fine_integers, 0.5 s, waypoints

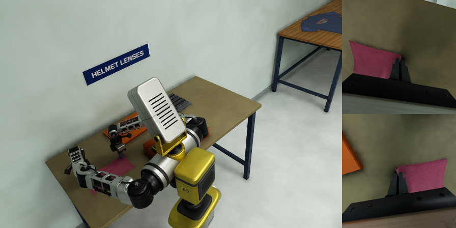R 539 -73 21, 0 0 -100, -97 26 0, 3. L 602 156 19, 0 0 -100, 97 -26 0, 3. Base. Camera -509 626 1215, 52 -61 -61, -81 -58 -11
53930,-7338,2069,19128,-24918,-33,290,60155,15568,1946,-24874,-19142,61,300,0,0,0

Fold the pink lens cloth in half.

53933,-7270,2125,19271,-24803,70,1989,60351,15554,1915,-24885,-19162,66,2000,-12,0,2
